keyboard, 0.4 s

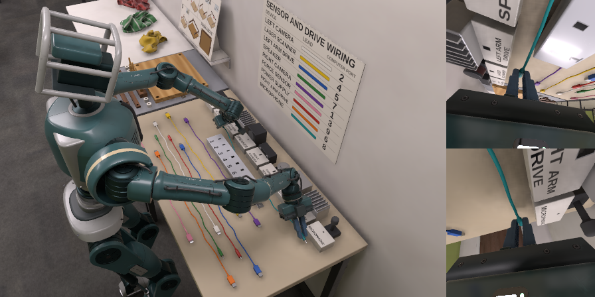R 270 1120 730, 27 78 -56, 92 -4 39, 9. L -10 1096 1290, -25 80 54, -86 7 -50, 9. Base. Camera 1167, 0 70 72, 100 0 0

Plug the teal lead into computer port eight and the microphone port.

R> d1 r28 s1 i21 e16 l7 x9 L> d36 r83 s60 k8 q18 l23 x9
